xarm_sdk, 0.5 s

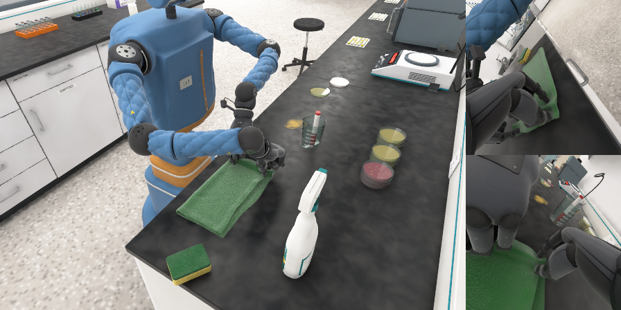R 598 -213 22, 0 3 -100, 22 97 3, 6, tips 17 30 124, 25 61 126, 6 43 75, -13 40 67. L 483 -214 22, 17 -3 -98, -17 98 -6, 7, tips 16 -29 124, 25 -61 126, 6 -44 75, -13 -40 67. Camera 897 -882 693, -42 64 -64, 85 53 -2
right.set_servo_cartesian([597.8, -212.7, 21.7, 178.4, -0.4, 167.1])
right.set_gripper_position(51)
right.move_thumb(17.2, 29.8, 124.2)
right.move_index(24.7, 60.7, 125.6)
right.move_middle(5.6, 43.4, 75.2)
right.move_ring(-13.1, 39.8, 66.6)
left.set_servo_cartesian([482.9, -214.4, 22.0, -176.5, 9.4, -169.9])
left.set_gripper_position(63)
left.move_thumb(16.3, -28.7, 123.7)
left.move_index(24.8, -61.2, 125.7)
left.move_middle(5.6, -43.5, 75.1)
left.move_ring(-13.1, -40.1, 66.7)

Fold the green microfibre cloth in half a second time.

right.set_servo_cartesian([597.0, -219.8, 19.7, 178.4, -0.4, 167.1])
right.set_gripper_position(0)
right.move_thumb(16.8, 39.9, 123.6)
right.move_index(23.5, 51.0, 125.1)
right.move_middle(5.6, 43.5, 75.3)
right.move_ring(-13.3, 39.7, 66.3)
left.set_servo_cartesian([483.1, -221.1, 20.2, -176.6, 9.4, -169.9])
left.set_gripper_position(0)
left.move_thumb(16.8, -38.0, 124.0)
left.move_index(23.8, -49.8, 125.0)
left.move_middle(5.6, -43.5, 75.2)
left.move_ring(-13.3, -40.6, 66.4)
